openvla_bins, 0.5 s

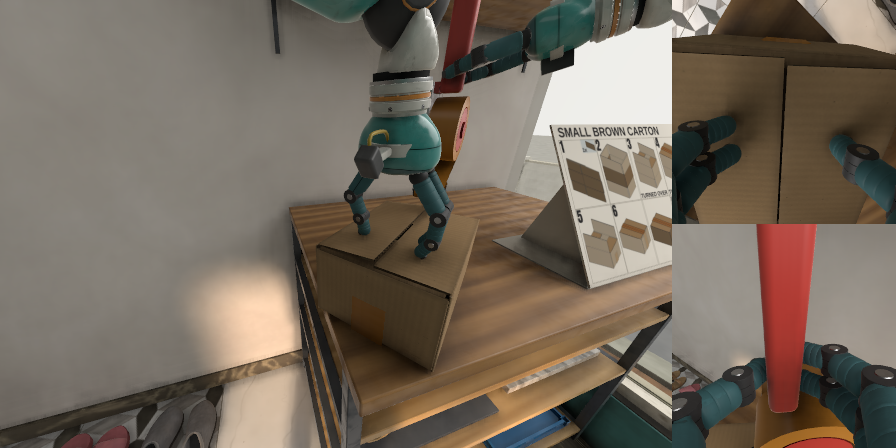R 193 -244 370, -74 0 68, 62 -40 68, 15, tips 0 -18 144, 12 15 146, -12 14 146. L 76 12 310, 8 86 51, -82 -24 53, 67, tips 0 43 145, 12 -43 146, -12 -40 147. Base. Head 8 24. Camera 271, 0 -91 -41

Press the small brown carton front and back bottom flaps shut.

124 143 123 143 134 122 2 128 128 128 128 128 128 128 128 128 127 131 130 126 129 125 132 128 129 128 128 128 128 128 128 128 128 128 128 128 128
